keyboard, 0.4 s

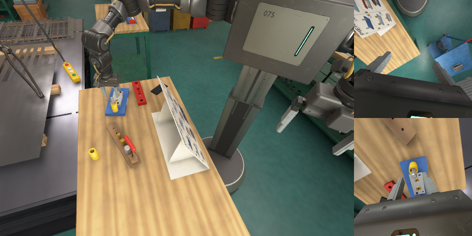R -306 640 696, 0 100 0, -100 0 -8, 48. L 318 309 226, 0 100 0, 88 0 -47, 110. Base. Camera 1635, 5 76 65, 100 -6 0

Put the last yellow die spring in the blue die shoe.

R> r2
